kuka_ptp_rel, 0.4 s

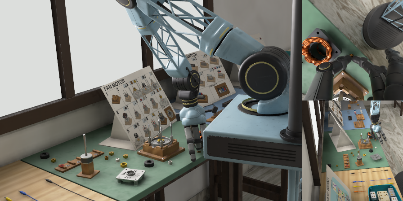R joints -1 55 -45 131 76 30 139, 384 -308 831, -13 -6 -99, -43 90 0, 0, tips 0 -15 174, 30 101 174, 0 8 176, -30 100 173. Torso joints 580. Base. Camera -184 1257 1524, 42 -86 -29, -90 -42 -6

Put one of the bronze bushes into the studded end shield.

PTP_REL {A1 -0.13, A2 -0.17, A3 -0.18, A4 0.11, A5 -0.23, A6 0.06, A7 0.14}
GRIP(7.9)
SET_thumb({thumb_x 0.0, thumb_y -2.7, thumb_z 2.0})
SET_index({index_x 0.0, index_y 23.4, index_z -16.3})
SET_middle({middle_x 0.0, middle_y 7.2, middle_z 3.1})
SET_ring({ring_x 0.0, ring_y 22.2, ring_z -15.0})
